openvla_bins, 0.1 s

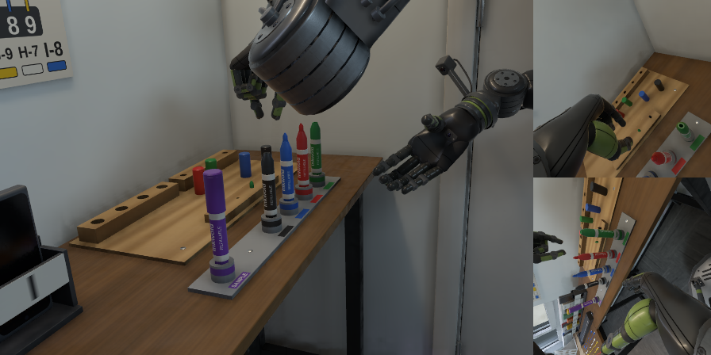R 211 -46 766, -68 19 -71, -44 67 60, 96, tips 15 -12 123, 21 106 124, 4 106 125, -13 107 122, -28 104 102. L 1 -112 833, 8 96 27, 74 12 -66, 10, tips 15 -29 124, 15 -65 125, 6 -43 74, -10 -40 66, -21 -39 59. Camera 1045, -6 -95 -30

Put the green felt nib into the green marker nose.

128 128 128 128 128 128 255 128 128 128 128 128 128 128 128 128 128 128 128 128 128 128 123 135 132 129 136 131 27 128 128 128 128 128 128 128 128 128 128 128 128 128 128 128
